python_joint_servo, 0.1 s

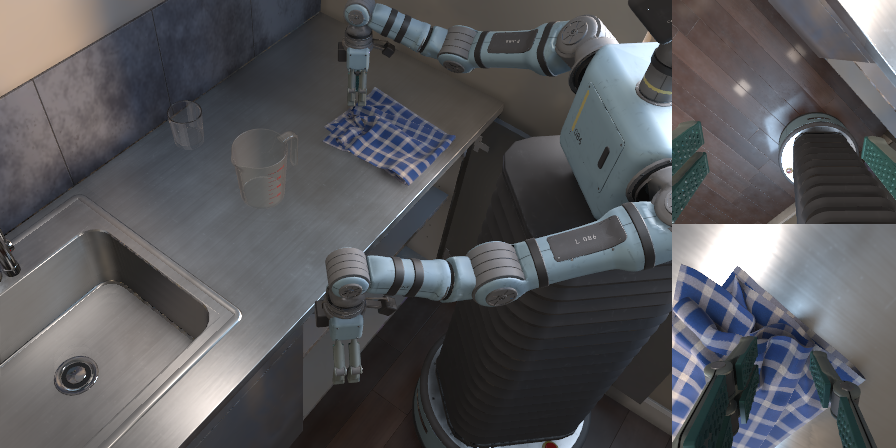R joints 43 41 58 31 -110 -12, 419 -493 986, -3 4 -100, -16 -99 -3, 45. L joints 64 0 42 0 -106 0, 552 212 1014, 0 0 -100, 0 -100 0, 120. Torso joints 443. Camera 675 782 2090, -11 -61 -78, -99 13 4
right.servo_j([0.753, 0.714, 1.020, 0.545, -1.914, -0.201])
right.gripper.move(0.045)
left.servo_j([1.109, 0.000, 0.737, 0.000, -1.847, -0.001])
left.gripper.move(0.120)
torso.move(0.443)

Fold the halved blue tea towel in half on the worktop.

right.servo_j([0.682, 0.752, 1.103, 0.610, -1.915, -0.007])
left.servo_j([1.107, 0.000, 0.741, -0.001, -1.849, -0.001])
